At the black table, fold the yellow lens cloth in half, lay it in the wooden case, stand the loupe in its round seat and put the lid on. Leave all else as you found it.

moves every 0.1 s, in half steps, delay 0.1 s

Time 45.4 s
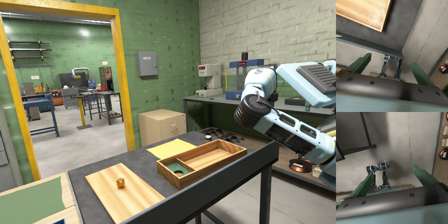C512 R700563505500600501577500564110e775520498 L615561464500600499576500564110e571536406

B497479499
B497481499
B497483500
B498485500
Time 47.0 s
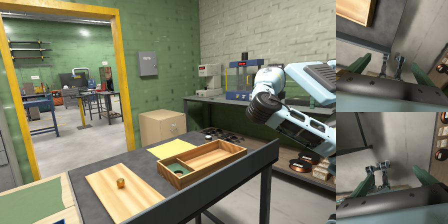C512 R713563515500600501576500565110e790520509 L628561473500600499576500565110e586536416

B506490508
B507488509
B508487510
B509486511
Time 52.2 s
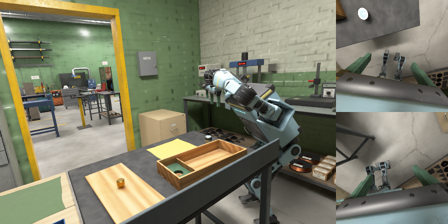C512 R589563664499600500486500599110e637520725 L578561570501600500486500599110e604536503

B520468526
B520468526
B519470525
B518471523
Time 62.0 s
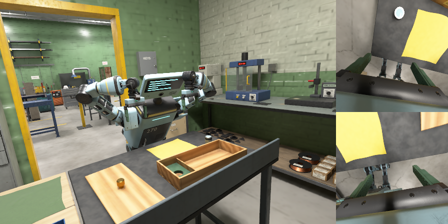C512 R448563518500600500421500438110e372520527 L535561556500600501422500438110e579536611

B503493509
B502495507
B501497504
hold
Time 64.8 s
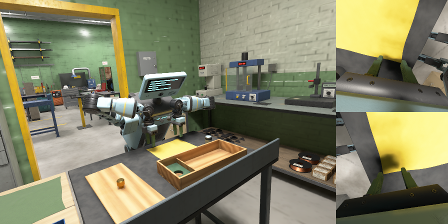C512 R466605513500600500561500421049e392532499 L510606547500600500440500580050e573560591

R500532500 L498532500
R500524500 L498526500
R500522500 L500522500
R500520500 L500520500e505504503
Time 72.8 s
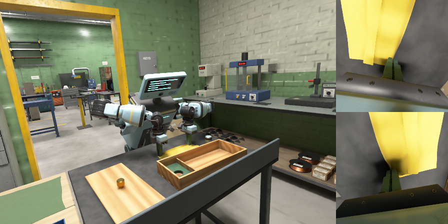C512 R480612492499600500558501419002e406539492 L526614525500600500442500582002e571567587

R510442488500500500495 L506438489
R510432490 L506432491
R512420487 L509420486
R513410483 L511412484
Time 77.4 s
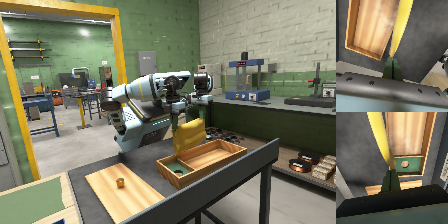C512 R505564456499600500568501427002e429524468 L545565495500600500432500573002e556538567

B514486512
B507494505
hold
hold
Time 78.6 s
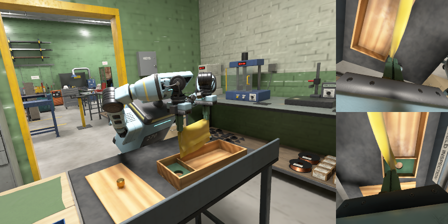C512 R509563451499600500570501429002e434524458 L548565491500600500430500571002e558538561

hold
hold
hold
hold
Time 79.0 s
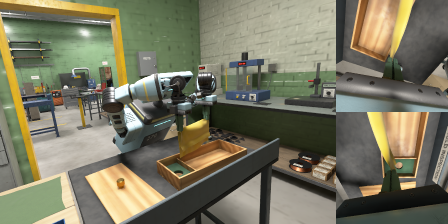C512 R509563451499600500570501429002e434524458 L548565491500600500430500571002e558538561

hold
hold
hold
hold
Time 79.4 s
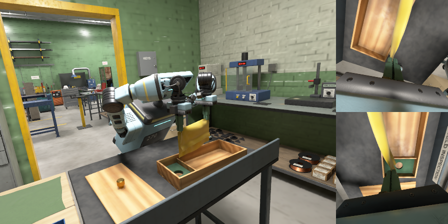C512 R509563451499600500570501429002e434524458 L548565491500600500430500571002e558538561

hold
hold
hold
hold
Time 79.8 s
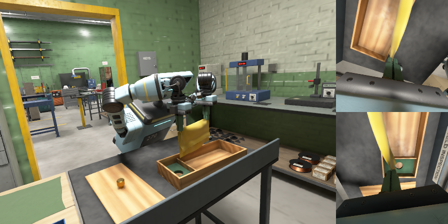C512 R509563451499600500570501429002e434524458 L548565491500600500430500571002e558538561

hold
hold
hold
R516500507488510492500 L527500491490510492500
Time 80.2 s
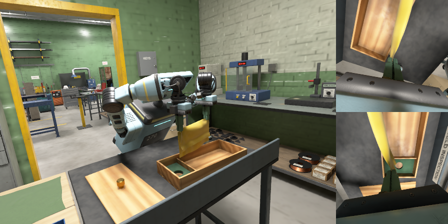C512 R509563451499600500570501429002e434524458 L548565491500600500430500571002e558538561

R531500512478520482500e493492505 L557500480478520482500
R541502512471524477500e495496503 L574502473471524477500
R545508501471522475500e502504498 L577506464469524478500
R547516480473516477500e511512492 L570516450471518479500
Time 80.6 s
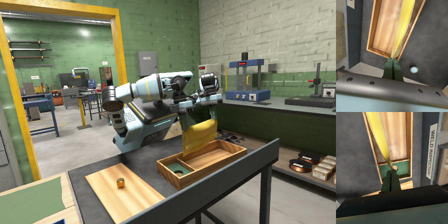C512 R516564453511598483558479421002e434523459 L560565486512598483442521579002e562539566

R545526460476512480500e514518487 L564526440474510483500
R544536444478506484500e518530480 L554534432478506484500
R543540438481502487500e520538476 L546540434481502487500
R539544437484500489500 L538544435484500489500
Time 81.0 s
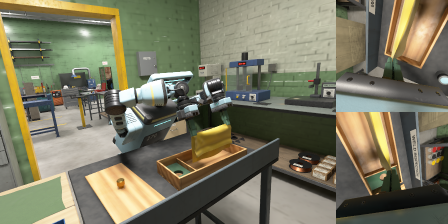C512 R526570443522591465548459423002e437526456 L573571473522591465452541578002e566544566

R533546449486500491500 L532546447486500493500
R517552474 L515554473
R500560500500500502500 L500560498500498500500
R483560526512500508500 L485560525511498506500e517516513
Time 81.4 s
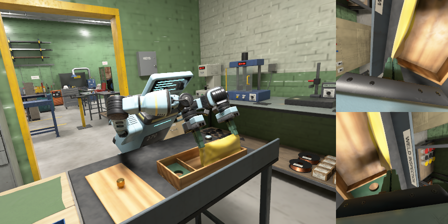C512 R531579435526587458546451426002e440532453 L578581464525588459454548575002e566551562

R470558545521500512500 L472558544519500513500
R464554554525500515500 L466554556524500516500
R464554556526500517500 L464554556526500517500
R467550549525500515500 L469550549525500515500
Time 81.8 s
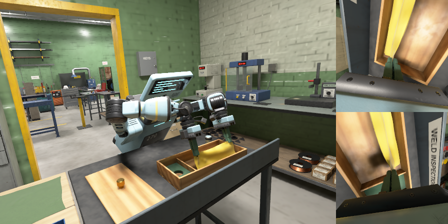C512 R525593445518594472550467420002e439536451 L573594474518594472450533580002e570555565

R472546542523500514500 L474546542524500516500
R477544537523500514500 L475544538523500514500
R480544534524500516500 L478544535523500514500
R482540530521500514500 L482542530521500514500
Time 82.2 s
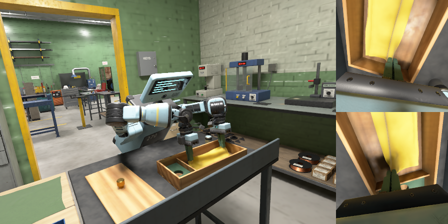C512 R519603454507599489552487416002e439540449 L567604483507599489447514584002e572559566

R483536526519500513500e506526489 L483538526519500513500
R489522516512500508500 L489522514512500508500
hold
L500500502502500500500
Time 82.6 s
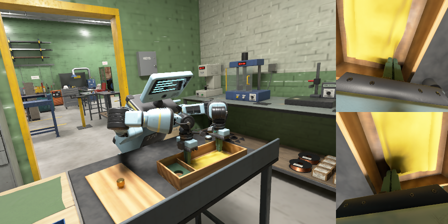C512 R516609458500600500553500415002e441544447 L564611488500600500447500585002e572563564

R500500500
hold
hold
R502500498500500500510 L502500498500500500507
R501500496500500500514 L503500495500500500514
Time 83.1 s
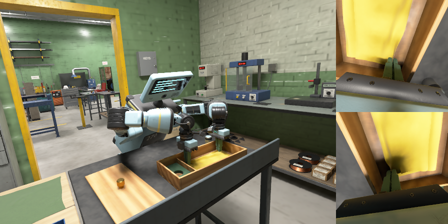C512 R516609458500600500553500415002e441544447 L564611488500600500447500585002e571563564

R503500495 L503500495
R503500495 L503500495
hold
hold
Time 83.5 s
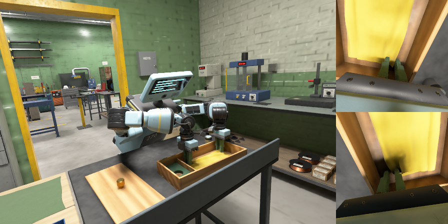C512 R517609457500600500553500415016e442544447 L565611487500600500447500585016e571563563

hold
R503478495495500497500 L501478496495500497500
R508456488491500494500 L506458489489500494500e501472506
R521460471484500489500 L516462468482500489500e496476501
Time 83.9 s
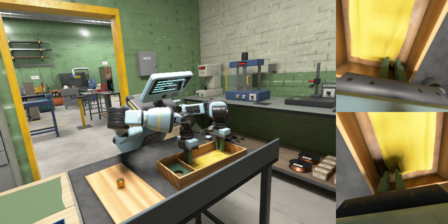C512 R518606456501600497553497415016e441544447 L565608486501600498447503585016e571563563

R537482452476500484500 L528482447476500484500e492492489
R547498438474500483500 L535498432475500485500e487500484
R547506440475500485500 L533506432475500485500
R536516454481500487500e513518495 L526516448481500487500
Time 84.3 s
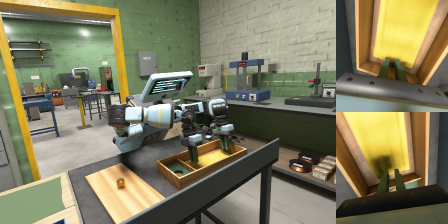C512 R524602447511598483552480417016e442541448 L570604476510598483448520583016e569560562

R521524471488500492500e508530488 L516526468488500492500
R511534482e506530489 L511532482
R508532488 L506532489
R508520488 L507522486
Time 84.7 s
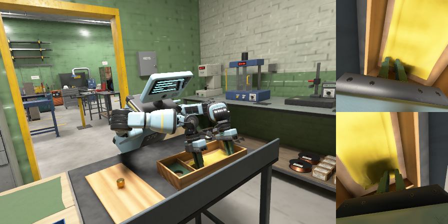C512 R530608440516595474550469419016e445546447 L575610468516595474449531581016e567563559

R509508486 L511508482
R511506482 L514504477
R511504482 L514504477
R506504489 L507504486
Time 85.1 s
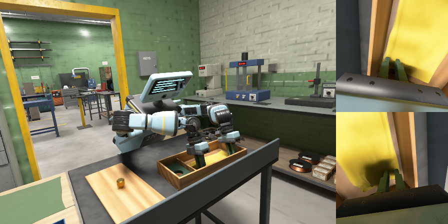C512 R532609437516595474550469419016e446547447 L577611464516595474449531581016e564565556

hold
hold
R502478500 L502474500
R502450500 L502442500
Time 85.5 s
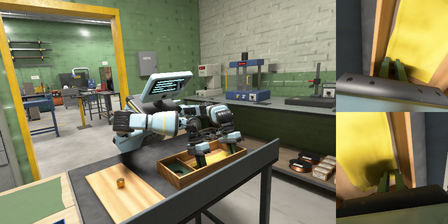C512 R532609436516595474550469419016e447548447 L577611463516595474449531581016e562565554

R500428500 L498420502
R493422504 L494418511500500502508
R474428511503496504500 L486436542505500503500e520456531
R451442520507492505500 L478458576509498504511
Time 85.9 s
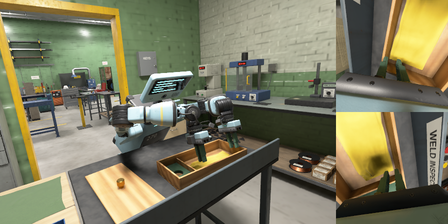C512 R531594436516595474550469419016e446542449 L577595465516595474449530581024e559558553

R429460530510488508500e437492490 L473480599512498508500
R414476538510486510500e432502487 L468494606514498509509
R408486539513486512500 L466502609514498509500
R406486541514486511500 L465502611514498509510
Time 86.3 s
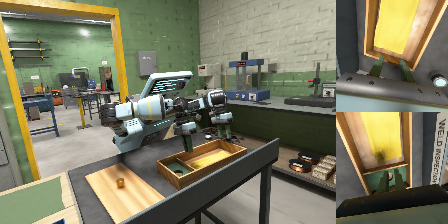C512 R515586443513598482559478423016e434539448 L571591486511598483447521582043e572553568

R406484541513484512500 L465502611514498509500
R404484541513484512500 L465502611514498509509e534496571
R406486541513486512500 L466502609514498509500
R410486538514486511500 L466502609514498509506
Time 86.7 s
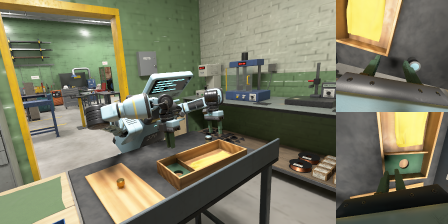C512 R495583452507599492569490428016e418540447 L563591509506599491445510583062e581553584

R423488534512488510500 L472502593514498509500
R442492524508490509500e464516501 L479502569512498508500
R468496512e484512499 L487502539
R489500504503498504500 L495502515
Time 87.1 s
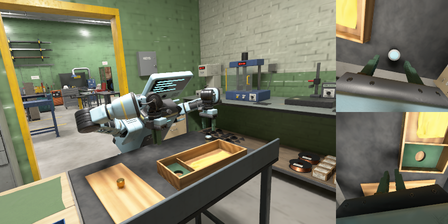C512 R480581458501600499575498434016e406543448 L558591527500600499443501582068e585553596

hold
hold
L500528500500500500497
L500554500502500500495e506522501
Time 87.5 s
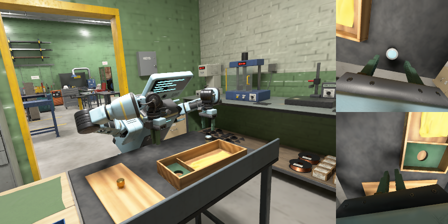C512 R479581458500600500575500434016e405544447 L558591527500600500443500582068e586553597

R502500500 L500564500e506524501
L500560500500500502497e507526503
L500556500
L500548500500500500486
